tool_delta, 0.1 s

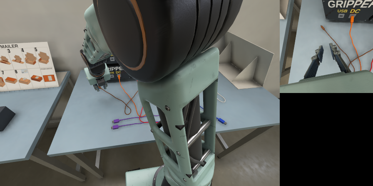R -221 439 485, -22 89 41, 88 0 47, 28. Base. Head -8 45. Camera 558, 0 71 71, 100 0 0

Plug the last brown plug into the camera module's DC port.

R507501502501501497500 B500500500 E500501
